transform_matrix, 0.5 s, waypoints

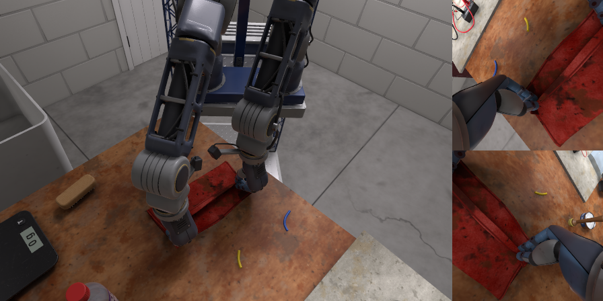R 745 -169 883, -39 -32 -87, 68 53 -50, 0, tips 13 33 105, 19 42 105, 4 42 106, -11 38 102. L 629 -24 883, -39 -31 -86, -68 -54 50, 0, tips 13 -33 105, 19 -42 106, 4 -40 105, -11 -38 103. Camera 1020 -94 1475, -64 5 -76, 2 100 5
right matrix: -0.621 0.681 -0.388 0.745 0.784 0.535 -0.315 -0.169 -0.007 -0.500 -0.866 0.883; gripper: 0.000; thumb: 0.013 0.033 0.105; index: 0.019 0.042 0.105; middle: 0.004 0.042 0.106; ring: -0.011 0.038 0.102
left matrix: 0.621 -0.679 -0.391 0.629 -0.784 -0.536 -0.314 -0.024 0.004 0.502 -0.865 0.883; gripper: 0.000; thumb: 0.013 -0.033 0.105; index: 0.019 -0.042 0.106; middle: 0.004 -0.040 0.105; ring: -0.011 -0.038 0.103

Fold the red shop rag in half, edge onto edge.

right matrix: -0.620 0.725 -0.298 0.745 0.784 0.577 -0.229 -0.169 0.006 -0.376 -0.927 0.884; gripper: 0.035; thumb: 0.013 0.013 0.104; index: 0.018 0.064 0.105; middle: 0.003 0.064 0.105; ring: -0.011 0.062 0.103
left matrix: 0.627 -0.721 -0.295 0.628 -0.779 -0.581 -0.235 -0.024 -0.002 0.378 -0.926 0.883; gripper: 0.034; thumb: 0.013 -0.013 0.105; index: 0.019 -0.064 0.105; middle: 0.004 -0.062 0.105; ring: -0.011 -0.064 0.103
